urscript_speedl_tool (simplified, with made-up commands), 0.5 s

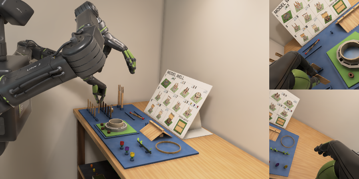R -61 209 1034, 0 100 0, 99 0 15, 96, tips 15 -12 123, 21 106 124, 4 106 125, -13 107 122, -28 104 102. L -171 471 1464, 0 100 0, -91 0 -42, 0, tips 15 -43 124, 16 -54 125, 7 -44 64, -10 -41 57, -22 -41 51. Base. Camera 601, 1 26 96, 100 -4 0

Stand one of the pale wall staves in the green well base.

right: speedl(in_tool([0.000, 0.001, 0.000, 0.00, 0.00, 0.00]), a=5)
right: rq_move(0)
right: set_thumb([0.000, 0.000, 0.000])
right: set_index([0.000, 0.000, 0.000])
right: set_middle([0.000, 0.000, 0.000])
right: set_ring([0.000, 0.000, 0.000])
right: set_little([0.000, 0.000, 0.000])
left: speedl(in_tool([0.136, -0.010, -0.002, 0.00, 0.00, 0.00]), a=5)
left: rq_move(255)
left: set_thumb([0.000, 0.000, 0.000])
left: set_index([0.000, 0.000, 0.000])
left: set_middle([0.000, 0.000, 0.000])
left: set_ring([0.001, -0.003, -0.002])
left: set_little([0.000, 0.000, 0.000])
set_base([0.000, 0.000, 0.000])
